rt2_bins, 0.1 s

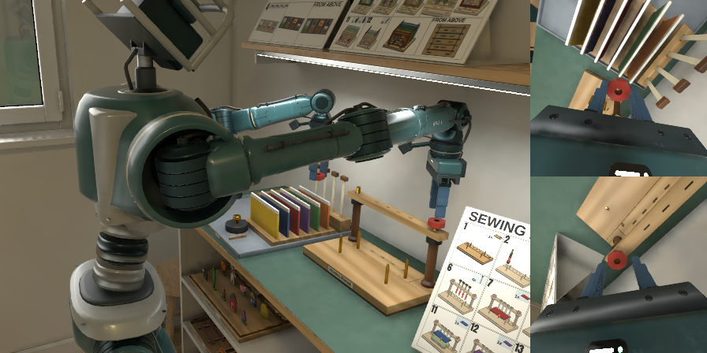R 639 -128 221, 0 0 -100, 47 88 0, 47. L 541 249 198, -1 0 -100, 91 41 -1, 36. Base. Camera -127 -950 615, 37 88 -30, 92 -38 2

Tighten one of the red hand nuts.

0 127 128 128 128 127 156 147 138 112 131 128 128 137 254 128 128 128
